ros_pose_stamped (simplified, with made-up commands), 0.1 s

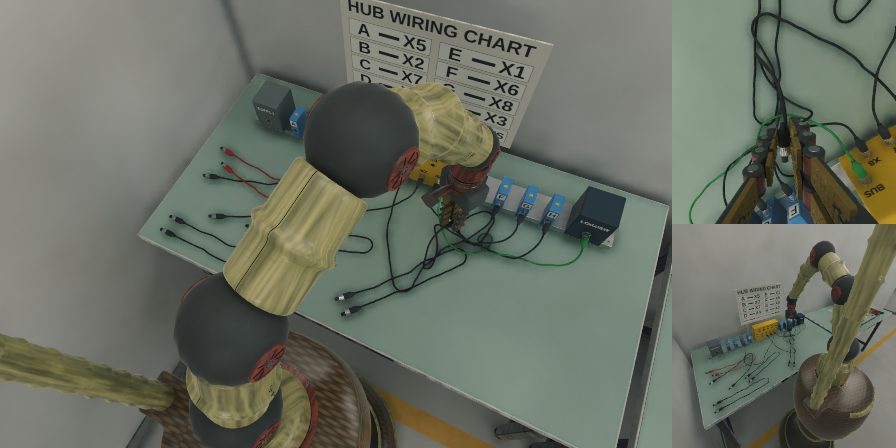R 576 -160 995, -1 -1 -100, 55 83 -1, 14. Base. Camera 76 -202 1923, 37 27 -89, 44 -89 -9
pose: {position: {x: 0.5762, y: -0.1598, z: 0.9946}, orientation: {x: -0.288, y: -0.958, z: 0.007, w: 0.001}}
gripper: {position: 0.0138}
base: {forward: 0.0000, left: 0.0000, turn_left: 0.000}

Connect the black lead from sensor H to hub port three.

pose: {position: {x: 0.6072, y: -0.1025, z: 1.0080}, orientation: {x: -0.134, y: -0.991, z: 0.003, w: 0.001}}
gripper: {position: 0.0072}
base: {forward: 0.0001, left: 0.0000, turn_left: 0.000}
